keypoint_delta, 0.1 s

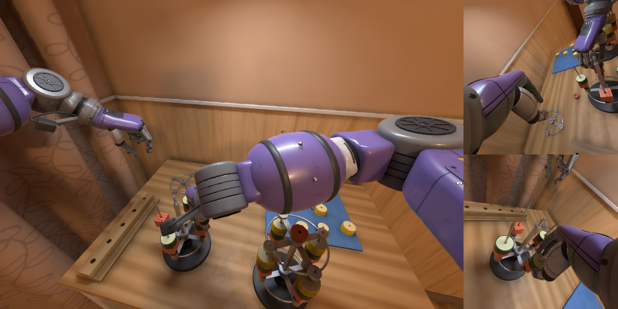R -78 378 258, 0 100 0, -47 0 88, 34, tips 14 22 124, 23 71 125, 6 71 125, -10 43 56. L -261 271 408, 10 99 13, -92 14 -36, 10, tips 15 -29 124, 15 -65 125, 7 -43 74, -10 -40 66. Base. Camera 532, 0 57 82, 100 0 0

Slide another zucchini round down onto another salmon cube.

R500500500505500490495500510t500493500i500507500m500507500r500499504 L500500500496501498504499502t500501501i500500500m500500500r500500499 B500500500
